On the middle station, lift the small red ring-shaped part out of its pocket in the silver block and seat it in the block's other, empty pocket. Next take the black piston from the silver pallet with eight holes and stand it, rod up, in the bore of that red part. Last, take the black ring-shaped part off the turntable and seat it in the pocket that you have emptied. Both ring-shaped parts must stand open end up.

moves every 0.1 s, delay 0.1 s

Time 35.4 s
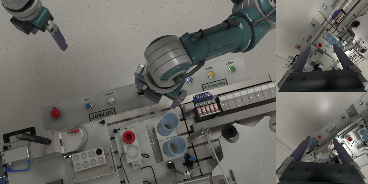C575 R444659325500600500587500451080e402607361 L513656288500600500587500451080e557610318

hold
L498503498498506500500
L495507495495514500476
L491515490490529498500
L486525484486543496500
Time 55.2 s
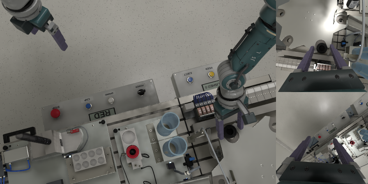C575 R444659325500600500587500451080e402607361 L570702272524585453411500455056e568604328

hold
L500500500500500500473
hold
hold
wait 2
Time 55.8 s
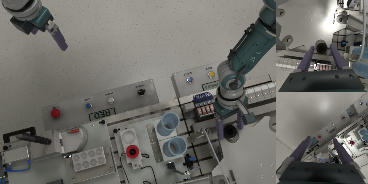C575 R444659325500600500587500451080e402607361 L570702272524585453411500455055e568604327

hold
hold
hold
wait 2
L500496500
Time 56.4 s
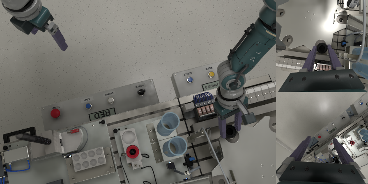C575 R444659325500600500587500451080e402607361 L570702272524585453411500455038e568604327

L500491501
L500487500
L500486500
L500490500
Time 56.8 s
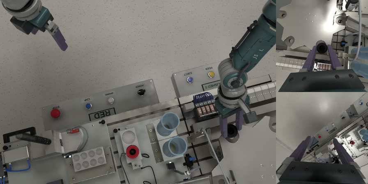C575 R444659325500600500587500451080e402607361 L570699272524585453411500455038e569602328

L500495500
hold
hold
L500491500
L500481500
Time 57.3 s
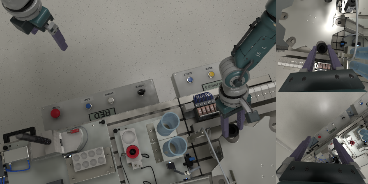C575 R444659325500600500587500451080e402607361 L570697272524585453411500455038e569600329

L499465500
L497454500e511472518
L487446500501503501500
L474448500502507501500
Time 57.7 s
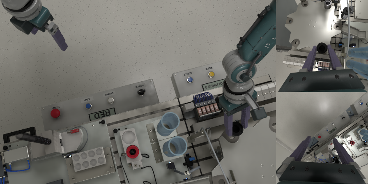C575 R444659325500600500587500451080e402607361 L570685272524585453411500455038e572592333

L457463499503510501500
L444480498503512500500
L437494496503512501500
L436499496503512501500
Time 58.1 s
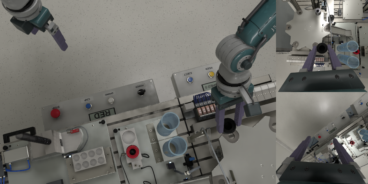C575 R444659325500600500587500451080e402607361 L556670272518586453406501465038e573587336

L436500496503512501500
L435499496503513501500
L434500496502513501500
L434502496502513501500
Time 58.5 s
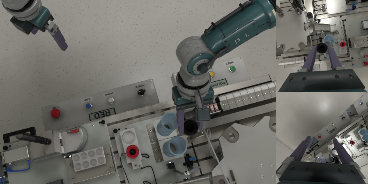C575 R444659325500600500587500451080e402607361 L531670270510588454402501481038e568597327

L435507497502512501500
L439513497501512501500
L449527499501510501500
L460541500500508501500
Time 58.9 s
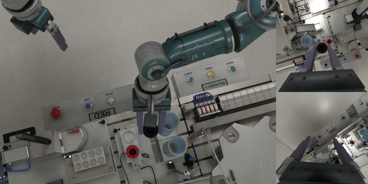C575 R444659325500600500587500451080e402607361 L507672269502590456400501497038e556609317

L473552500
L484559500
L493562500
L499562500
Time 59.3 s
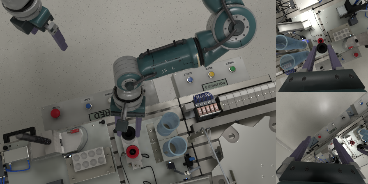C575 R444659325500600500587500451080e402607361 L494690268499590456400500504038e545621314

L502556500
L502544501
L502531501
L502521500
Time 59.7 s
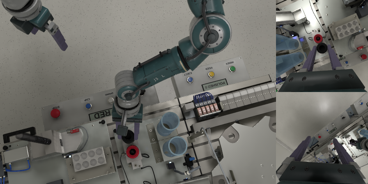C575 R444659325500600500587500451080e402607361 L494711268498590456400500504038e538630317

L501510500
hold
hold
L501500500
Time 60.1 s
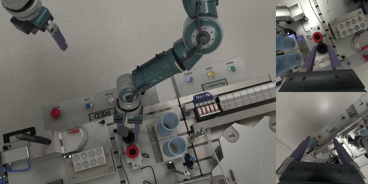C575 R444659325500600500587500451080e402607361 L494716269498590456400500504038e535632318

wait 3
L500502500
L499504499
L499505499
L499504499
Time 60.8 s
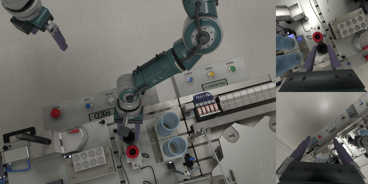C575 R444659325500600500587500451080e402607361 L494717268498590456400500504038e535633318

L500503499
L500503499
L501503499497500500500
L500504500494500500500
